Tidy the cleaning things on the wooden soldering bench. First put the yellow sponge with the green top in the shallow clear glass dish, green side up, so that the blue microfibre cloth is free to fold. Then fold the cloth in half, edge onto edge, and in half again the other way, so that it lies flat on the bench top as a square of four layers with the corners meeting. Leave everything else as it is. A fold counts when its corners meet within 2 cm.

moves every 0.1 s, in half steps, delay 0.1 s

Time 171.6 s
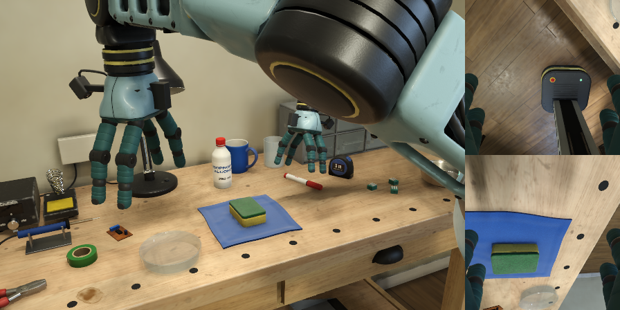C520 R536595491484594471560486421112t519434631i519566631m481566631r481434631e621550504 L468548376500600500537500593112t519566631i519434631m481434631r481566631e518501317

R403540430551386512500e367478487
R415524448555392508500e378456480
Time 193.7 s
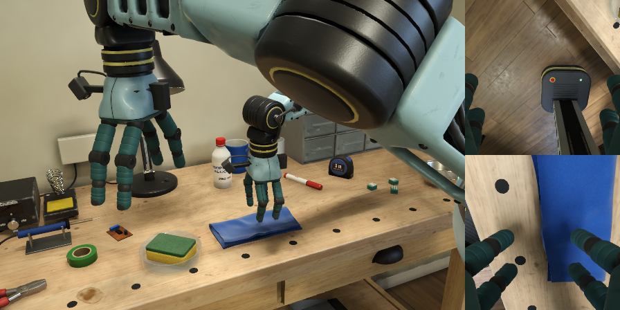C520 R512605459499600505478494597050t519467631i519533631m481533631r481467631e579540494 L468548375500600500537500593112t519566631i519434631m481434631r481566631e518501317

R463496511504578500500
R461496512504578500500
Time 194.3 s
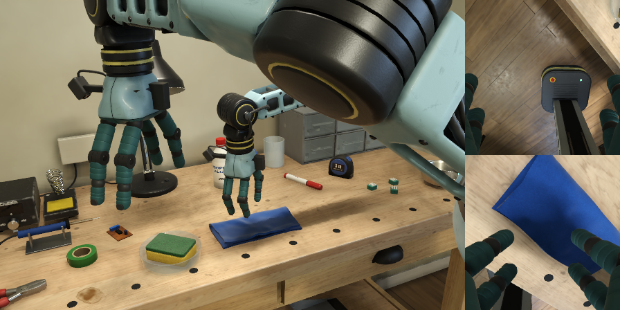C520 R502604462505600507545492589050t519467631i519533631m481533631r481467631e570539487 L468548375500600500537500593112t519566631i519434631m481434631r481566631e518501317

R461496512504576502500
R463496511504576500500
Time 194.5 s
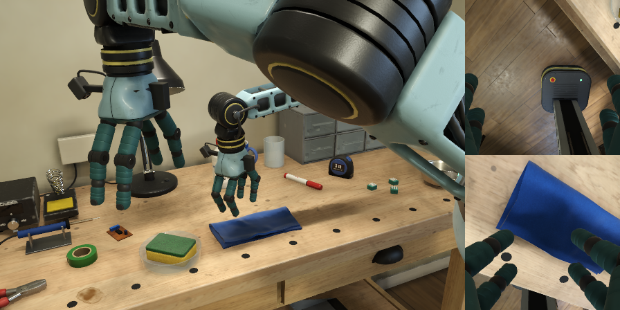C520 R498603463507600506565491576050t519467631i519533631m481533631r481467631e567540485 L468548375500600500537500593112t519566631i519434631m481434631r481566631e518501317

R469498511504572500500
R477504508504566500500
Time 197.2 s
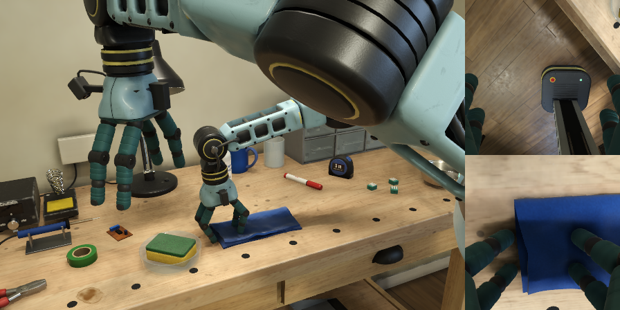C520 R490622464510599504593490536050t519467631i519533631m481533631r481467631e559550474 L468548375500600500537500593112t519566631i519434631m481434631r481566631e518501317

R512502503t500506499i500492499m500491499r500509499
R511502505502500494500t500506499i500493499m500493499r500508499
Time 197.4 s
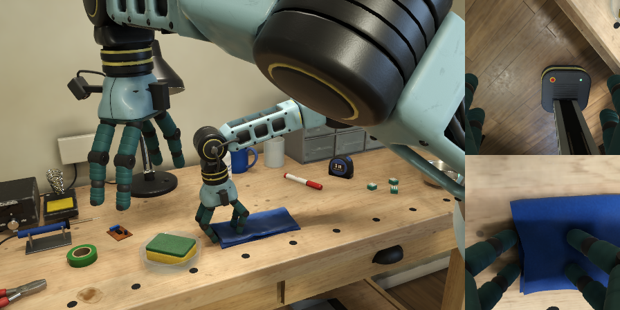C520 R490623464510599504593489536041t519471630i519528630m481528630r481471630e559550474 L468548375500600500537500593112t519566631i519434631m481434631r481566631e518501317

R511502505t500506499i500494499m500494499r500507499
R510500502502500494500i500494499m500494499r500506499
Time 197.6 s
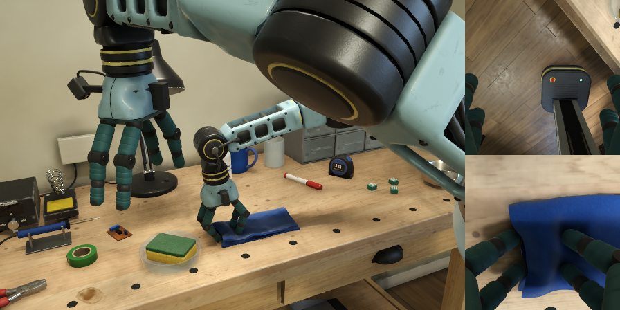C520 R491623464511599505592488536035t519473630i519524630m481525630r481475630e559550474 L468548375500600500537500593112t519566631i519434631m481434631r481566631e518501317

R510500502502500494500t500504500m500495500r500505500
R510500502502500494500t500504500i500495500m500495500r500504500
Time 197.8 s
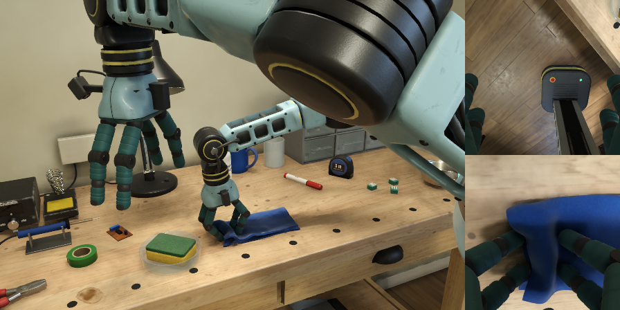C520 R492623465513599505592486536028t519477629i519521629m481522629r481479629e559550474 L468548375500600500537500593112t519566631i519434631m481434631r481566631e518501317

R510502502502500494500r500504500
R510502502502500494500t500504500i500496500m500496500r500504500
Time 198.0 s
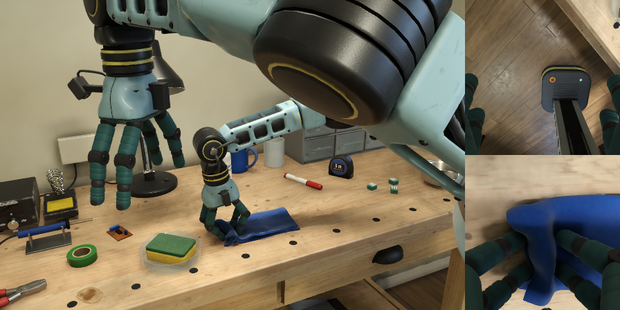C520 R492623465514599506592484536024t519479629i519519629m481519629r481481629e558550473 L468548375500600500537500593112t519566631i519434631m481434631r481566631e518501317

R510502502501500492500i500496499m500496499r500504499
R510502502501500492500t500503500
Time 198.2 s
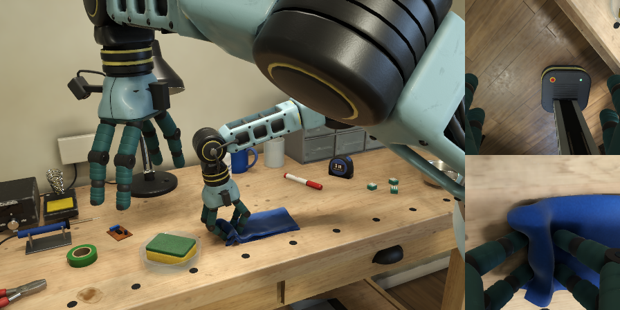C520 R493623465516599507592483536020t519481629i519517629m481517629r481483629e558550473 L468548375500600500537500593112t519566631i519434631m481434631r481566631e518501317

R512500503t500503500i500497499m500497499r500503499
R512500503m500497500r500503500
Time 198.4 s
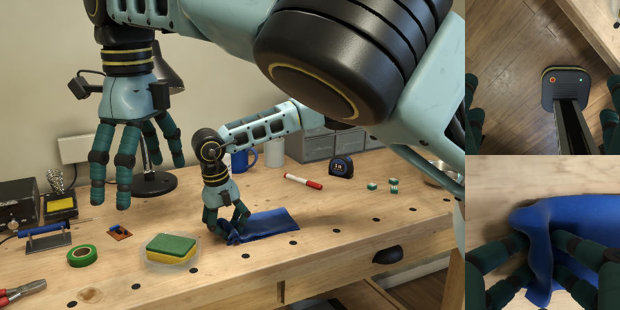C520 R493623465518598507591481536016t519483629i519515629m481515629r481485629e558551472 L468548375500600500537500593112t519566631i519434631m481434631r481566631e518501317

R512500503t500502500i500498500
R511500505i500498500m500497500r500503500
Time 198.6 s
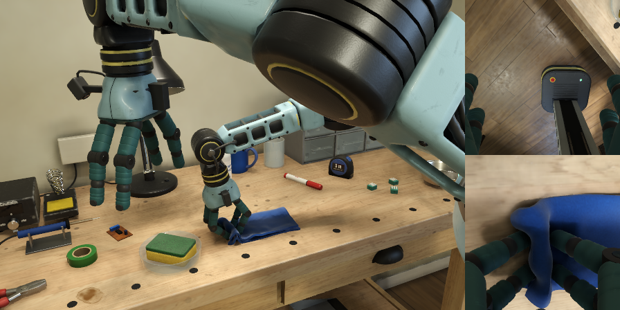C520 R494623466519598507591480536013t519484629i519514628m481514628r481486629e558551472 L468548375500600500537500593112t519566631i519434631m481434631r481566631e518501317

R511500505t500502500i500497500r500503499
R510500502m500497500r500504499
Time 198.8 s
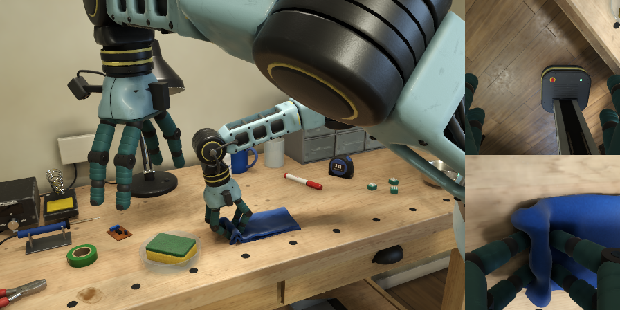C520 R495623466519598507591479536012t519485629i519513628m481513629r481486629e558550473 L468548375500600500537500593112t519566631i519434631m481434631r481566631e518501317

Rt500502500
Rt500502500i500498500r500504499
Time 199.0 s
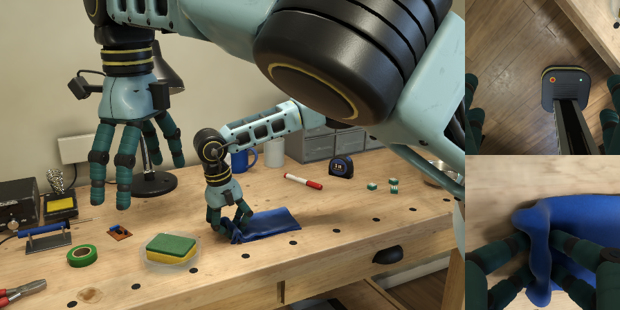C520 R495623466519598507591479536010t519486629i519512629m481513629r481486629e559550473 L468548375500600500537500593112t519566631i519434631m481434631r481566631e518501317

Rt500503500i500497500m500497499r500504499
hold
Rm500496499r500505499
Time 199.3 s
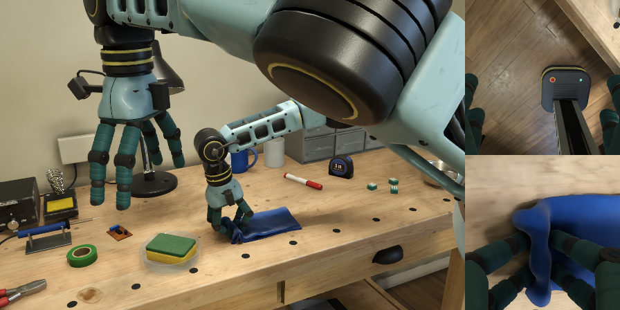C520 R495623466519598507591479536009t519487630i519512629m481512629r481487629e559550474 L468548375500600500537500593112t519566631i519434631m481434631r481566631e518501317

R504496500499500502500t500503499i500496499
R509482504497500507500
R519464508495500517500m500496499
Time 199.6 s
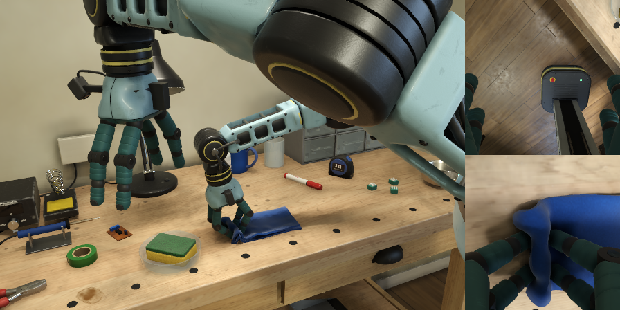C520 R496623466519598507591479536008t519487630i519511629m481512629r481487630e559550474 L468548375500600500537500593112t519566631i519434631m481434631r481566631e518501317

R533444514490500529500r500505498
R545432516487500536500m500496499
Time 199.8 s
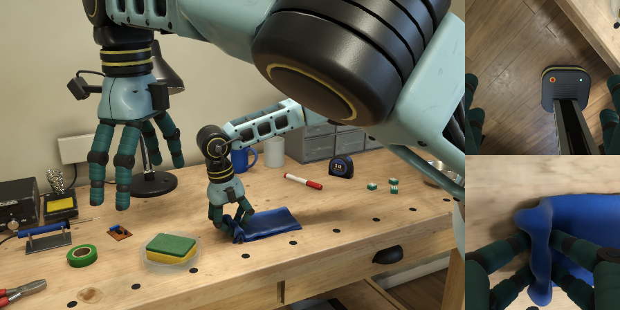C520 R496621467516599506592483536008t519487630i519511629m481512629r481488630e561549478 L468548375500600500537500593112t519566631i519434631m481434631r481566631e518501317

R555432518484500539500
R559442520483500541500m500496499
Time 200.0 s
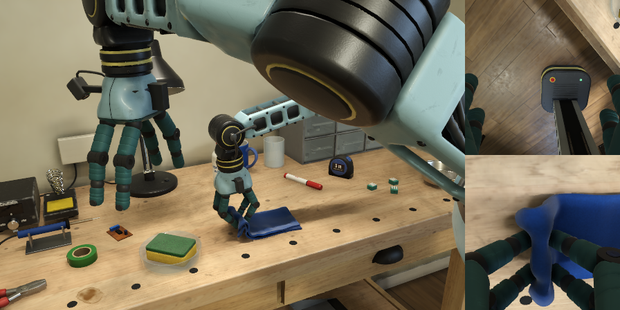C520 R499615468505600503593494537007t519487630i519511629m481512629r481488630e569545486 L468548375500600500537500593112t519566631i519434631m481434631r481566631e518501317

R559456520482500538500t500503499
R555468518484500534500
